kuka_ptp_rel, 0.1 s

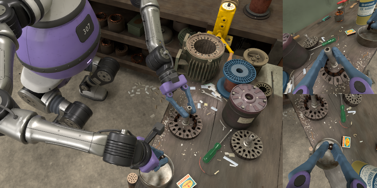R joints 84 56 -86 65 -71 62 -49, 648 -408 91, 38 40 -84, 78 -63 5, 8. L joints 79 -14 -98 46 30 -27 63, 680 -220 93, 73 -55 -42, -60 -80 0, 14. Torso joints 16. Camera 705 -683 794, -23 54 -81, 93 38 -1

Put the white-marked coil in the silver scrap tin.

R: PTP_REL {A1 -1.00, A2 0.33, A3 -0.05, A4 -0.06, A5 -0.12, A6 -1.20, A7 0.22}
R: GRIP(6.6)
L: GRIP(8.1)
